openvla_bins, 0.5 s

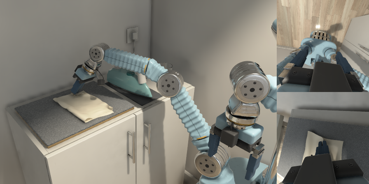R -284 -8 1195, -56 71 43, 40 -23 89, 2. L 231 174 664, 0 88 48, -66 -36 66, 94. Camera 1428, 0 -88 -48

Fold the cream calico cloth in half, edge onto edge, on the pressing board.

135 129 145 127 126 129 15 128 128 128 128 128 128 255
